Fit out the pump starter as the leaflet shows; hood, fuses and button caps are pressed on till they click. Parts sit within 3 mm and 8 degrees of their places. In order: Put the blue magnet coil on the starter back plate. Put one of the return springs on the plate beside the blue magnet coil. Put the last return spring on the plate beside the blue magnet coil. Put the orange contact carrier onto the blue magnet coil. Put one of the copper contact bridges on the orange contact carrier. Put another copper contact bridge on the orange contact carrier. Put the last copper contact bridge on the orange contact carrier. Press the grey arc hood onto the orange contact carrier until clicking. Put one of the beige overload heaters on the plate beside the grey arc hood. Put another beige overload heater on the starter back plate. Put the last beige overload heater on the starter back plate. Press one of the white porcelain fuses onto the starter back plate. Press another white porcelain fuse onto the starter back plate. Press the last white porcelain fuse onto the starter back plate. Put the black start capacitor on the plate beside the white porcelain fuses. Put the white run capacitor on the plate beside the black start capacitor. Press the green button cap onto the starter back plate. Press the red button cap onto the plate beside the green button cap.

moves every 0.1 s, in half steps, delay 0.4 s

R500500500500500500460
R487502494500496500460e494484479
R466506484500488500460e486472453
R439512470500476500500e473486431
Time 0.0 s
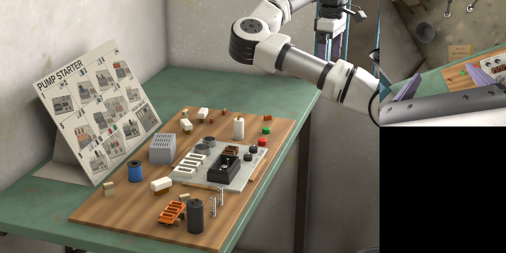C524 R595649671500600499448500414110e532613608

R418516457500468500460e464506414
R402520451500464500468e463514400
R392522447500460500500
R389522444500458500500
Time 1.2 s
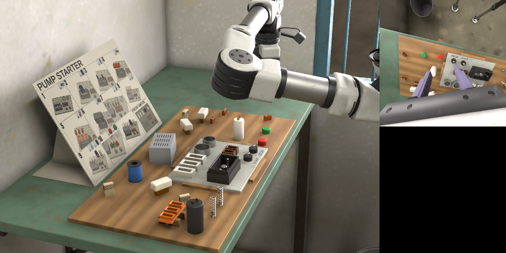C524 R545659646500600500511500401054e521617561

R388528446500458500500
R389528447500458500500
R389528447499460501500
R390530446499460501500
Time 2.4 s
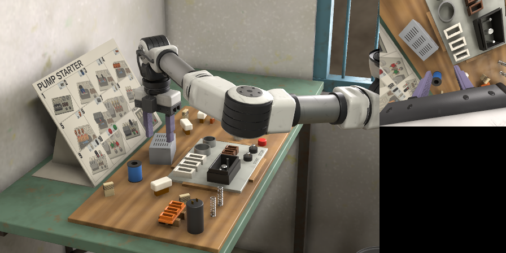C524 R473678610501600500585499448054e525628535

hold
R499500501500500500500
hold
hold
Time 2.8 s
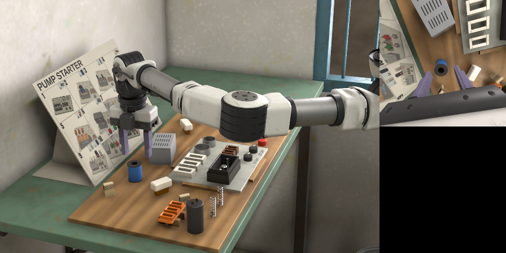C524 R461686604501600500593499462054e523631538

R497504500
R493512496
R493520496
R496524499
R499522501
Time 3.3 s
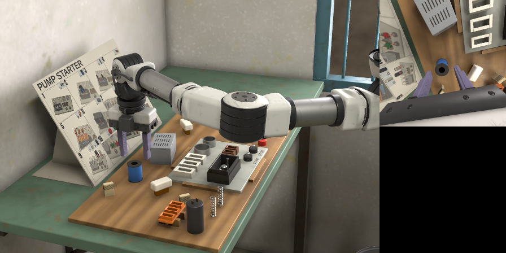C524 R461686604501600500593499462054e523632538

R500518500
R500510500
R500504500
hold
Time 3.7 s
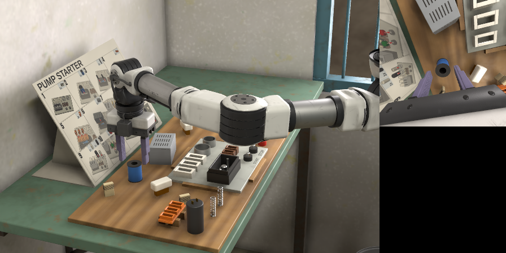C524 R460690604501600500593499462054e523634539

hold
R500500500501500499474
hold
hold
hold
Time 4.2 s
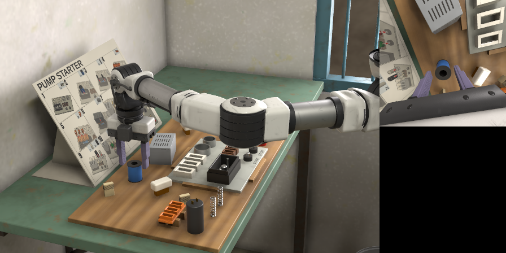C524 R460692604501600500593499462054e523635539

hold
hold
hold
hold
